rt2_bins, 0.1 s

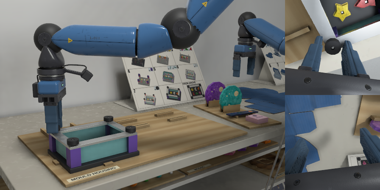R 485 -272 141, 0 0 -100, 0 100 0, 94. L 447 627 87, 0 0 -100, -79 61 0, 36. Base. Camera -318 960 345, 76 -62 -21, -63 -77 1

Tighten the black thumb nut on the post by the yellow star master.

0 128 128 128 128 128 128 0 128 128 128 128 128 132 254 128 128 128
